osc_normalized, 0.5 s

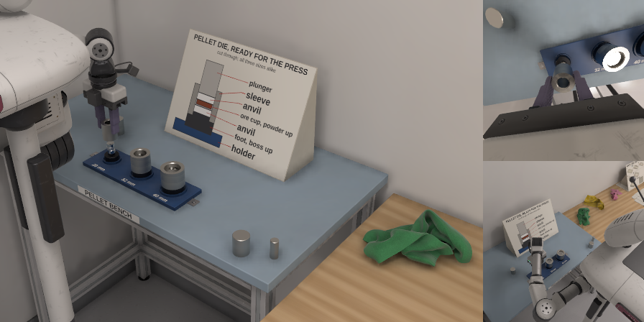R 552 161 116, 0 1 -100, 0 -100 -1, 38. Base. Camera -449 -1058 992, 66 52 -54, 62 -79 0

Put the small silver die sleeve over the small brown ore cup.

[-0.007, 0.012, -0.082, 0.000, 0.000, 0.000, 0.48, 0.000, 0.000, 0.000]
